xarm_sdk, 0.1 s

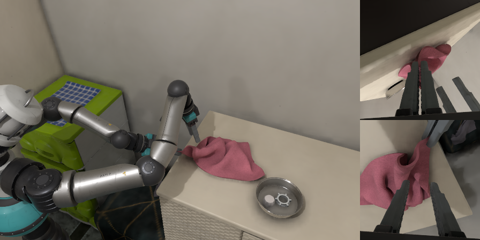R 474 -429 104, 17 -16 -97, 61 80 -3, 36. L 427 -380 39, 51 -72 -47, 83 27 49, 3. Camera -253 -767 878, 66 36 -65, 45 -89 -4
right.set_servo_cartesian([474.2, -428.5, 103.6, -178.5, 13.7, 143.1])
right.set_gripper_position(380)
left.set_servo_cartesian([427.2, -380.2, 38.7, 133.4, 47.4, 69.9])
left.set_gripper_position(29)

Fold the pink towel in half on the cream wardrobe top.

right.set_servo_cartesian([505.1, -430.0, 99.2, -175.8, 12.9, 150.6])
left.set_servo_cartesian([427.3, -380.3, 38.7, 133.4, 47.5, 70.0])
left.set_gripper_position(0)
